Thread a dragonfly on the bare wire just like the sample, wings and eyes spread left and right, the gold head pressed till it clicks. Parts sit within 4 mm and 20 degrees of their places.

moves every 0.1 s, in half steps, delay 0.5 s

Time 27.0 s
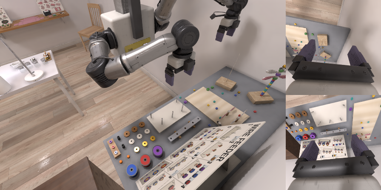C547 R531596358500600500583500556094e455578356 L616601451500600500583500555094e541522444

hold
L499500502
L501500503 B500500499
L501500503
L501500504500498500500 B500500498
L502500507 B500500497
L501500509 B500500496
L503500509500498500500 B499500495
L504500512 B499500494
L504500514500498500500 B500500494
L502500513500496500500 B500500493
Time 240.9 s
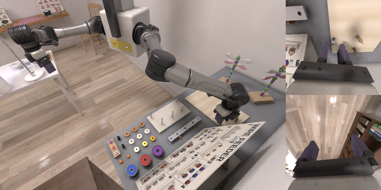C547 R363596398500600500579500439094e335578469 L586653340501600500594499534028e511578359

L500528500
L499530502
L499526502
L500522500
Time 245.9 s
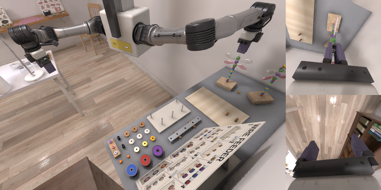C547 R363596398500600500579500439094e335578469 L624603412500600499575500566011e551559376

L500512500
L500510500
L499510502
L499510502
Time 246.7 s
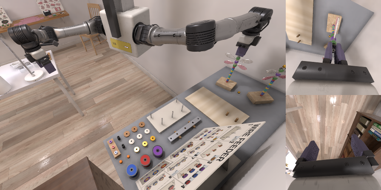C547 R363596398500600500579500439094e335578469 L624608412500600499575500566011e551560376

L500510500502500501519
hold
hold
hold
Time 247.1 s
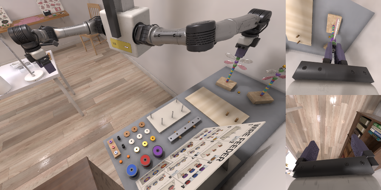C547 R363596398500600500579500439094e335578469 L624609412500600499575500566011e551560376

hold
hold
L498496499
L498474499
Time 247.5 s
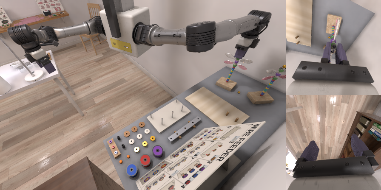C547 R363596398500600500579500439094e335578469 L624611412500600500575500566021e551561376

L502452494499500497500
L507458466494506487500
L510476438489514477500
L506488426481516475500
L505496428477514475500e459472491
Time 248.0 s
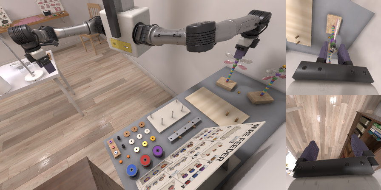C547 R363596398500600500579500439094e335578469 L624610412500600500575500566030e551560376

L504508432472510476500
L500518437469504479500
L495530446469500485500
L494538454468496487500
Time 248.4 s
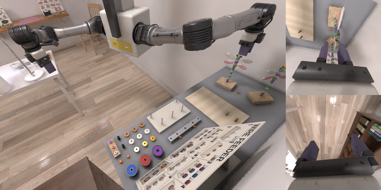C547 R363596398500600500579500439094e335578469 L625602405509599495578496563030e546558374

L496542463470490490500
L496548469472484491500
L497550476473480491500
L500550481477478494500
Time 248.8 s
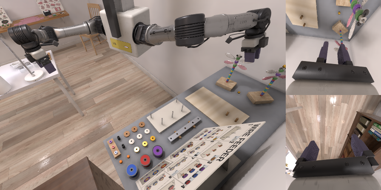C547 R363596398500600500579500439094e335578469 L626604390525593474581494558030e538552372

L503550484479474493500
L504550487481472494500
L507548492483470494500
L510546495487466496500
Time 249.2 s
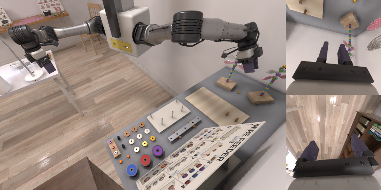C547 R363596398500600500579500439094e335578469 L625613381535583456577501564030e536551372

L512542496489464496500
L514538496491466497500
L517534499492466497500
L520532503494464498500
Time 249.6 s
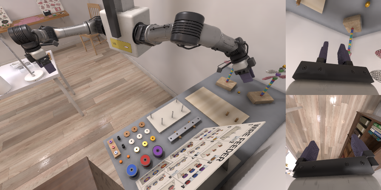C547 R363596398500600500579500439094e335578469 L625624377548573451563510577030e536552372

L521530507496464501500
L522528509497464503500
L522526511501466504500
L520524515502466507500e517508506
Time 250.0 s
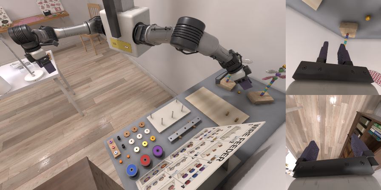C547 R362596398500600500579500439094e335578469 L628634376562567459542516590030e537556370

L520524523503466509500e524502510
L516526528504466512500e539486523
L513526532508468515500e553472537
L510524533509470518500
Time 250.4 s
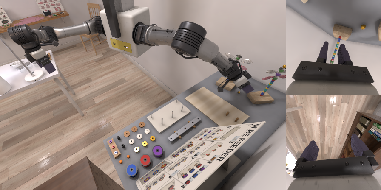C547 R362596398500600500579500439094e335578469 L633641377571566476515519597030e538560370

L505524535509472518500
L503524537511474518500
L499522535511476516500
L497520528509480516500
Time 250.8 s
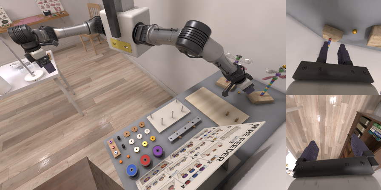C547 R362596398500600500579500439094e335578469 L637647382570571496488517598030e544560372

L497512516
L498504506501496503500
hold
hold
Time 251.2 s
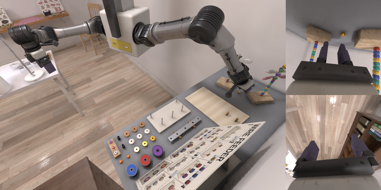C547 R363596398500600500579500439094e335578469 L638652390559579516465507594030e558553384

L506508502
L511518504500502500500
L509522505
L503520503
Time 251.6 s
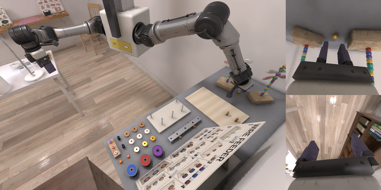C547 R363596398500600500579500439094e335578469 L638655394551582525456500590030e564553389

L502518501
L501516498
L500510500
hold
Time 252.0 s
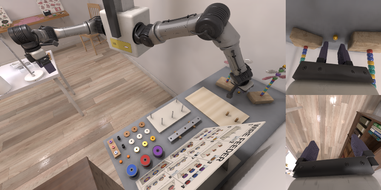C547 R363596398500600500579500439094e335578469 L639657394551582525457500590030e565555389

L500500500
L500500500500500500470
hold
L500500500
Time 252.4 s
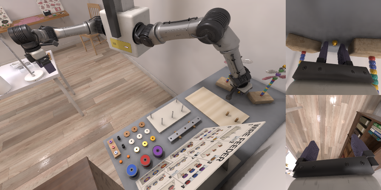C547 R363596398500600500579500439094e335578469 L640661394551582524457500590030e566558388

hold
hold
hold
hold
hold
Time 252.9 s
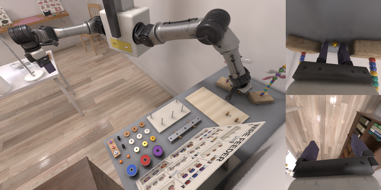C547 R363596398500600500579500439094e335578469 L640661394551582524457500590025e566559388

L498486499
L497472497
L486454485499510497500
L475440473495520496500
L468428468496524494500
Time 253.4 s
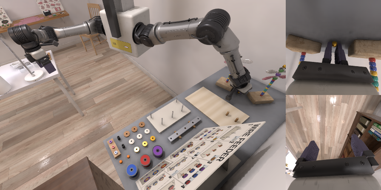C547 R363596398500600500579500439094e335578469 L640661394551582524457500590013e566559388

L470426471496526492500
L475428475496528492500
L479430480494528492500
L483432488494530492500
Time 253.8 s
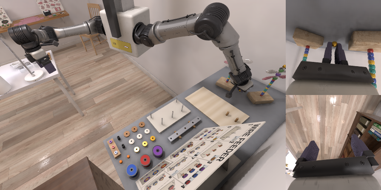C547 R363596398500600500579500439094e335578469 L637654392553582521462502592013e563553388

L485434493494532492500
L489436501496532492500
L494438506497532491500
L496438513495532490500
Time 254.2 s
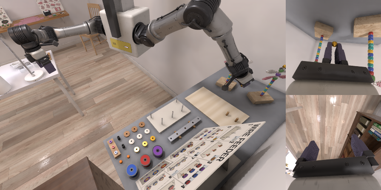C547 R363596398500600500579500439094e335578469 L631638386561579506482507598013e551541386

L498436518497532491500
L501436523499530489500e488468523
L503436528499528489500e490472524
L506438534501528490500e489490507
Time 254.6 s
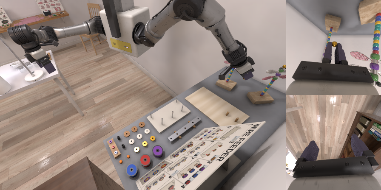C547 R363596398500600500579500439094e335578469 L628623385565575487507511599013e540532386

L505442535503526491500e493496502
L504450537504524493500e501496503
L504458537506524496500e508506496
L502474539511526499500e516506501
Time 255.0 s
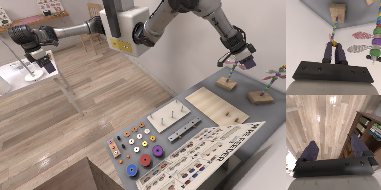C547 R363596398500600500579500439094e335578469 L628609390566569470531511594013e536526389

L498490537515526505500e524502510
L495506534515526511500e528514503
L492518531518526516500e531530489
L491526527518524516500e530528491
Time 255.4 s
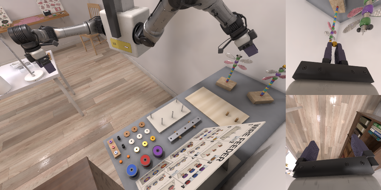C547 R363596398500600500579500439094e335578469 L629596398563567459550506587013e534524391

L492528518516520514500
L494520511509512509500
hold
hold
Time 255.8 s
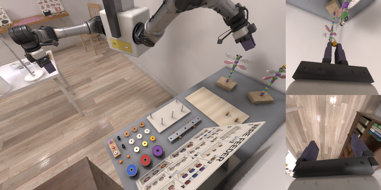C547 R363596398500600500579500439094e335578469 L627596407547576456568500573013e541528390

hold
L500502500
L500504500
L500508500
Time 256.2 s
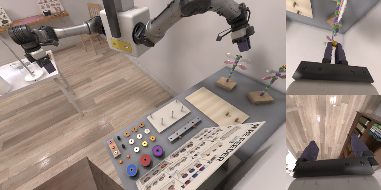C547 R363596398500600500579500439094e335578469 L626600409537582457575500566013e544530390

L499510502
L499508502
L500508500
L500508500
L500508500
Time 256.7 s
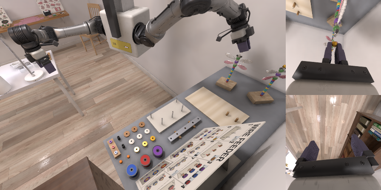C547 R363596398500600500579500439094e335578469 L626601409537582457575500566013e544530390

L500506500
L500506500
L500508500
L500508500
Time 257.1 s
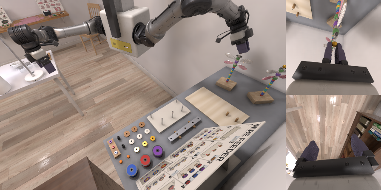C547 R363596398500600500579500439094e335578469 L626603409537582457575500566013e545531390

L500506500
L500506500
hold
hold
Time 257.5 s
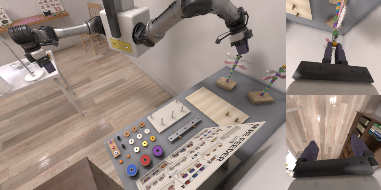C547 R363596398500600500579500439094e335578469 L626604409537582457575500566013e546531390

L501504498
L501502498500500500517
hold
hold
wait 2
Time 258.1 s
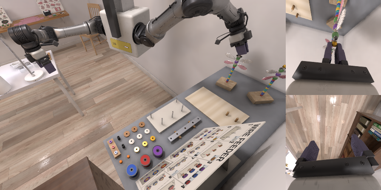C547 R363596398500600500579500439094e335578469 L626605409538582457575500566013e546532390

hold
L500498500
L500482500
L500464500
L499446502
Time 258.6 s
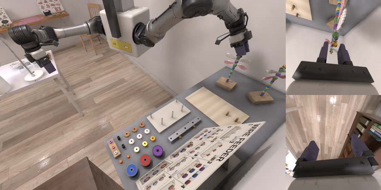C547 R363596398500600500579500439094e335578469 L626605409538582457575500566030e546532390

L496432507501500498530
L487424521
L478420535
L466432552
L454450567
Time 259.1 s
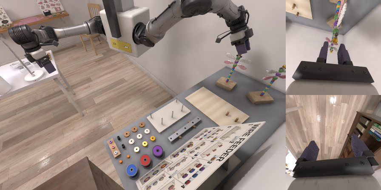C547 R363596398500600500579500439094e335578469 L626601409538582457575500566030e545530390

L451468572
L453482571
L464492558
L474498540
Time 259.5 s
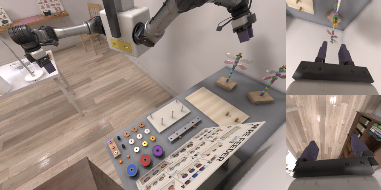C547 R363596398500600500579500439094e335578469 L623585414538582458575499566039e539525392

L487502521
hold
hold
L501500498
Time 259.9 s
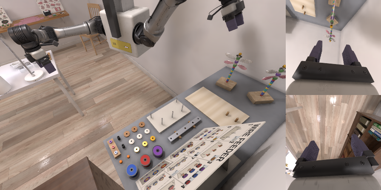C547 R363596398500600500579500439094e335578469 L612576431538582457575500567060e535517398

hold
hold
hold
hold
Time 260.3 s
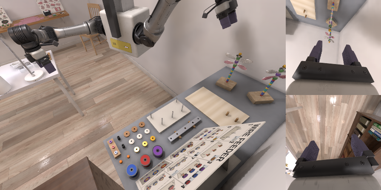C547 R363596398500600500579500439094e335578469 L610576434538582458575500566060e535517400

hold
hold
hold
hold
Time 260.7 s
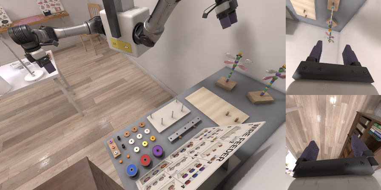C547 R363596398500600500579500439094e335578469 L610576434538582458575500566060e535517399

hold
hold
hold
hold
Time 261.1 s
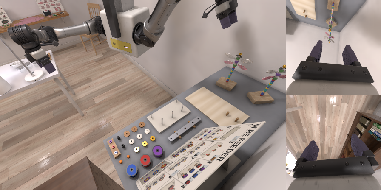C547 R363596398500600500579500439094e335578469 L610576434538582458575500566060e535517399

done
